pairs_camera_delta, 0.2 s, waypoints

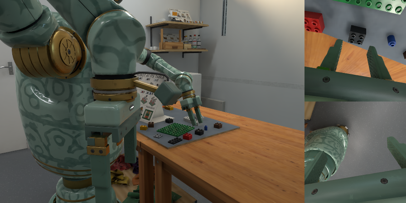R -52 112 356, 1 98 20, -20 20 -96, 110. L 218 99 1087, 29 95 -7, 68 -15 72, 46. Base. Camera 386, -1 -98 -20

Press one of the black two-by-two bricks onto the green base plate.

R: position x=+0 y=+0 z=-1 | L: position x=+7 y=+0 z=-7 rotation rx=+11.0 ry=-2.5 rz=+11.8 | base forward=+0 left=+0 turn_left=+0.1
